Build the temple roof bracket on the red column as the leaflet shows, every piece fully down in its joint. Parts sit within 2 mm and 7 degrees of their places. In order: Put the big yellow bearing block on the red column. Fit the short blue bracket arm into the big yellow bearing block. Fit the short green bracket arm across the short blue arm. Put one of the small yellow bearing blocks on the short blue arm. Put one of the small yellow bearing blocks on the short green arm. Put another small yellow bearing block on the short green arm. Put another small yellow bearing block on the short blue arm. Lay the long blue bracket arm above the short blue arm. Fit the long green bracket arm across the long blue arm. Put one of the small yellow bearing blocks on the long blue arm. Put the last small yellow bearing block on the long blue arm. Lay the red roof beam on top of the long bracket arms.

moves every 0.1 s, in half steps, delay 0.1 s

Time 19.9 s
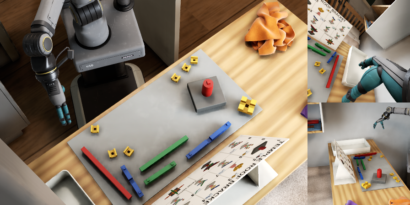C563 R425777389500600500527500404080t513490603i518589604m503589605e429735490

hold
R500500498 B500500505
B501499517
B502498533
B503498549
B504498562
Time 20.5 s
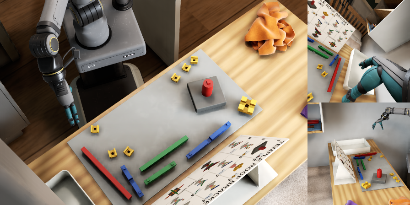C563 R435777388500600500535500406080t513490603i518589604m503589605e431735489

B505497570
B505496573
B505497571
B504497564
B503498552
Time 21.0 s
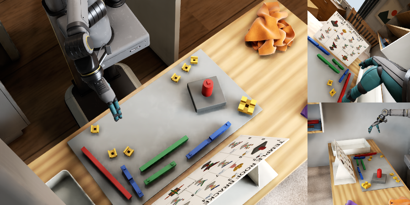C563 R466777392500600500556500417080t513490603i518589604m503589605e436735489

B502498538
B502499521
hold
hold
hold
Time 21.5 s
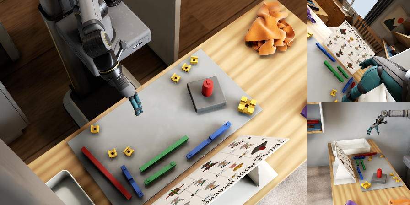C563 R474777394500600500562500422080t513490603i518589604m503589605e438735489

hold
hold
R512506503t500503501i500497501m500497500
R529516507t500505501i500495501m500495500
R562534515m500495500
R590548523500498500500t500503501i500497500m500499500
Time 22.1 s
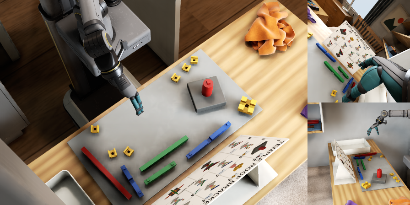C563 R477779395500600500562500422079t513493604i518585605m503586605e438735489

R615564530t500508501i500496501m500498500
R627572535500496500500t500501500i500499500m500498500
R631580536500492500500t500505501i500497501
R629586536500486500500t500511501i500492501m500495500
R628584539500478498500t500498499i500501499m500499500
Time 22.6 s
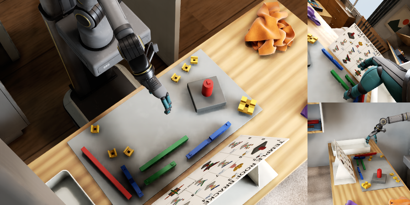C563 R502793402499600500565501424070t513499605i518581606m503583605e447736487

R628582541500472498500i500503499
R632572542500468498500m500502500
R638564541500468498500
R642558541500470498500
R644556541500472498500
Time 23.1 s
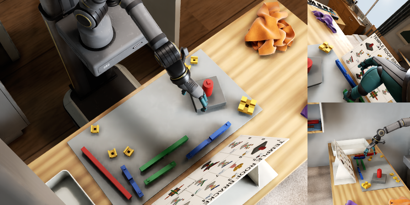C563 R532810411499600500579500439073t513496604i518582605m503583605e462743481

R644556539500474498500
R642560539500476498500
R638566537500478498500
R629574536500478498500
R612580528500480498500
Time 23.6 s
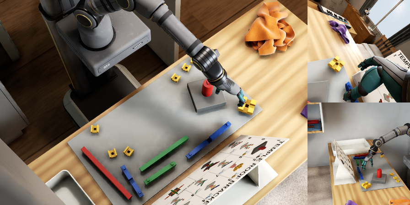C563 R563824420499600500589501455074t513496604i518582605m503583605e480760475

R590584523500484498500
R560578513500488498500
R535566508500492498500
R516546502
R506528499500498498500
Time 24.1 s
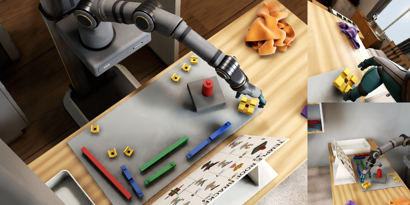C563 R579841424499600500593501464074t513496604i518582605m503583605e489778471

R502514498
R500504498
hold
hold
hold
hold
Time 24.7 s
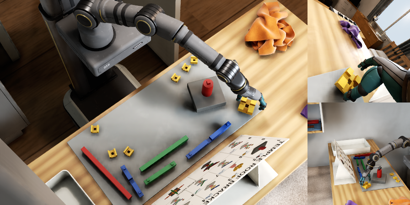C563 R580843424500600500594500465074t513496604i518582605m503583605e489779471

hold
R496496499
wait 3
R498510498
R498518498
R498530496
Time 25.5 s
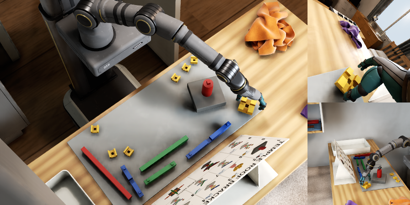C563 R579844424500600500594500465074t513496604i518582605m503583605e489779471

R498532496
R498530496
R498522498500498500500
hold
hold
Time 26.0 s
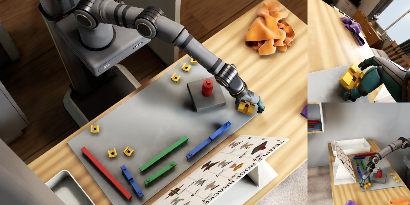C563 R579850423500600500594500465074t513496604i518582605m503583605e490782470

hold
Rt501508500i500495500m500494500
Rt503518500i500486501m500485500
Ri500486501
Rt502513500i500488500
Rt501511500i500489499m500493500
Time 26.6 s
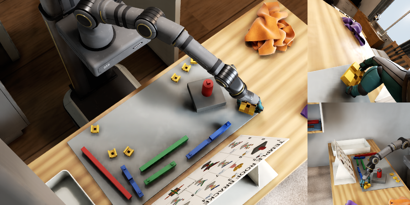C563 R579850423500600500594500466052t515507604i518572606m503572605e490782470

Rt501517499i500487499m500490499
Rt501520498i500484498m500488498
Ri500483498m500487497
Rm500486497
Rm500486496
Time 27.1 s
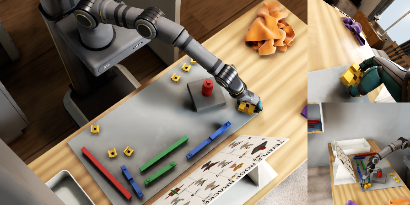C563 R579850423500600500594500466050t516505605i518569606m503568605e490782470

hold
hold
R498486500
R496468500500504500500e500480514
R485444506500512500500
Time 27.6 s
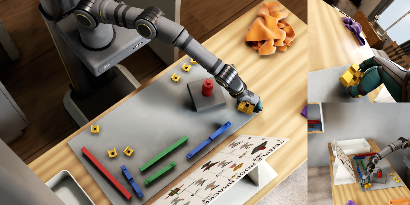C563 R579849424500600500594500465050t517504605i518567606m503566605e490781471

R469426512500524500500
R448412520500540500500
R430404525500552500500
R418402524500560500500
R410406521500562500500
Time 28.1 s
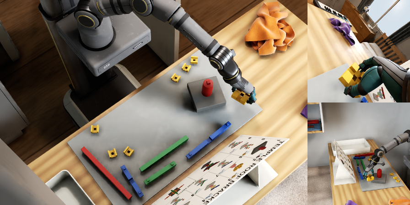C563 R568831428501600500580500439050t517504605i518567606m503566605e485761485

R404420522500564500500
R402438526500564502500
R407466530500558502500
R415488531500550502500e476486582
R433504526500540502500e486498566
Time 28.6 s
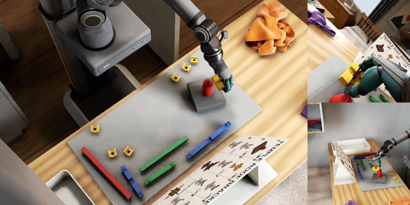C563 R548819434501600500546500411050t517504605i518567606m503566605e476750505

R450510522500532502500e494504551
R469510514498524502500e500506532
R483506506498516502500e502508520
hold
hold
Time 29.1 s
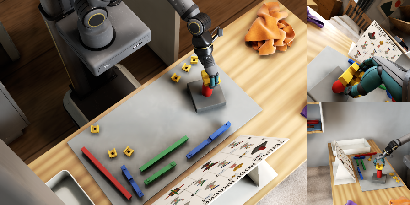C563 R541821437501600500529500404050t517504605i518567606m503566605e476751512

R500500498
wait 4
R498498498502498500500
R496500497504496498500
R493500495504492498500
R493500495503490496500
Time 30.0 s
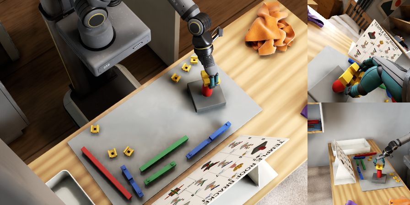C563 R541821437501600501531500405050t517504605i518567606m503566605e475750511

R493500495503492496500
R495504495
R498508496
R500510498
R500512498
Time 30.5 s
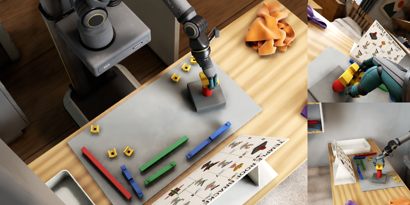C563 R541822437503600502535501406050t517504605i518567606m503566605e474749510

R498514498
R498514498
R498512498
hold
R500504498
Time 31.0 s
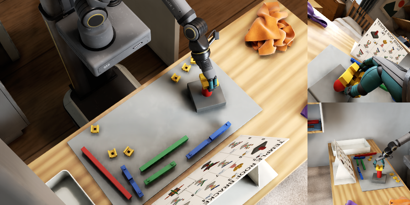C563 R540825437503600502535501406050t517504605i518567606m503566605e475750510

hold
hold
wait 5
Rt500515499i500491499m500501500
Rt500503500i500498500m500501500
Rt500499500i500501500
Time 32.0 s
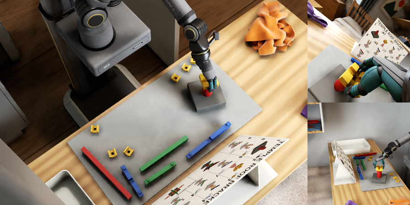C563 R541825437503600503535501406052t516503605i518568606m503568605e475750510

Rt500499500i500501500m500501500
Rt500498500i500502500m500501500
R500496498t500498500i500503500m500502500
R500484498t499494500i500509499m500509500
R498472498t498494500i500510499m500511500
R498470496t497497500
R493474493500502500500t498502500
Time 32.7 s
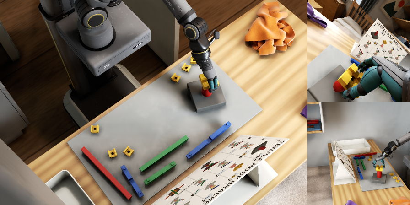C563 R541823437503600502535501406069t515496605i518578605m503577605e473749510

R481482480500508502500t498504500
R466490466500516502500t499503500m501501500
R443496443500528500500
R422500423500540500500
R406506407500548500500
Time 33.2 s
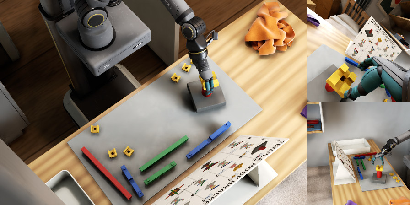C563 R534820430503600502524501403068t513499605i518580605m504580605e473748508

R399512400500552502500
R396518394498552502500
R398526394498552502500
R400534393498552502500
R400542391500552502500
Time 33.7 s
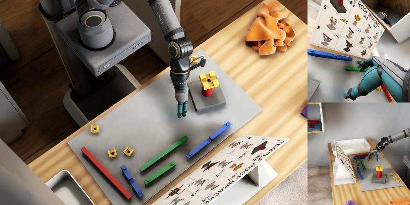C563 R512823408502600501485501401068t513499605i518580605m504580605e480753499

R402546389500550502500
R402548389498548502500
R403548387498548502500e526568404
R405546387498548500500e515574395
R405544387500548500500
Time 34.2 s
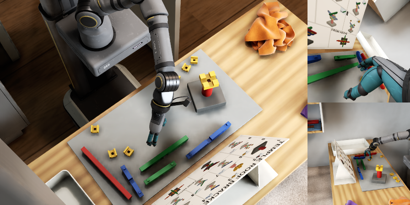C563 R491833384501600500449501414068t513499605i518580605m504580605e486766479

R410540390500546500500
R417534401498542500500
R431530414498538500500
R446522434498532500500
R460518453500526500500
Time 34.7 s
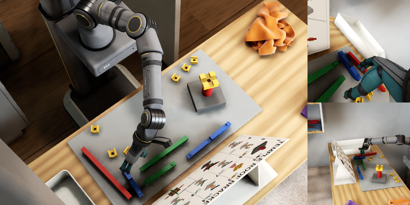C563 R473842362500600500424501435068t513499605i518580605m504580605e480782456

R476510471500518500500
R488506485500512500500
R495502495
hold
hold
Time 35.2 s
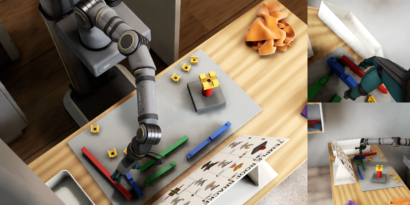C563 R468844357500600501417500444068t513499605i518580605m504580605e475787450

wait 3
R500498500
hold
hold
Rt500505500i499493500m500494500
R502500500t500511500i499487500m500488500
R502504500t500512500i500487500m500488500
R502508500t500511500i500488500m500488500
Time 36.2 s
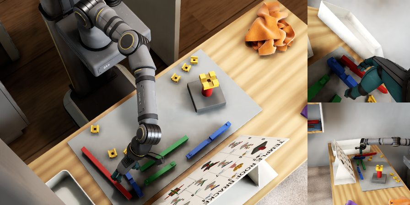C563 R468844357500600500417500444053t513506605i517571605m504572605e475787450

R500512500t500509500i500495500m500495500
R500518500t500503500i500496500m500495500
R500522500t500503500i500498500
R500524500i500497500m500499500
R500520500t500513497i500491498m500496499
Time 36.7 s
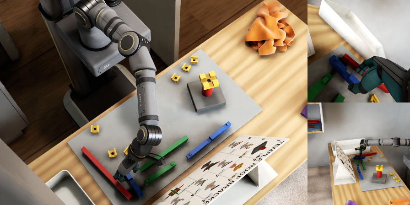C563 R469847357500600501417501444035t513515605i518562605m504563605e476789450

R498514500t500503499i500499500m500499500
R498506500498502500500t500499500i500502500
hold
hold
hold
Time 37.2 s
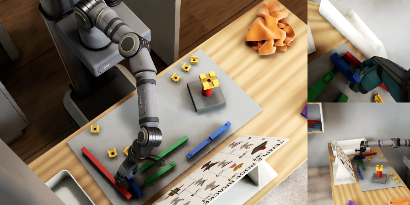C563 R469850357500600500417500445031t513517604i518561605m504561605e476790450

Rt501512500i501492501m499491501
Rt501515500m499492502
Rt501516499i501492500m500491501
Rt501511499i499489498m500491499
Rt501513498i499489498m501488498
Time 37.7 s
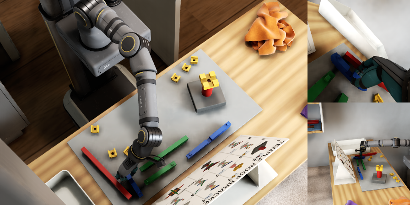C563 R469850357500600500417500445012t514529605i519554606m503554607e476790450

Rt501519495m501488497
R500500500t501525491m501488496
Rt501526490
Rt500527490
Rt499527489
